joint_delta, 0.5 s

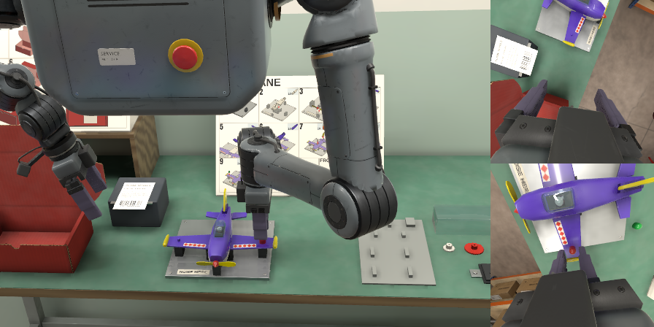R joints -19 11 -37 107 29 -85 -81, 252 -110 876, 0 0 -100, 100 0 0, 27. L joints 63 75 -122 134 -27 -28 43, 204 226 983, 6 -34 -94, -99 -17 0, 94. Torso joints 627. Base. Camera -936 -234 1737, 86 11 -50, 9 -99 -5

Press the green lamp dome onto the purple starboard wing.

R512496550515296468735504 L501501500501499500501500
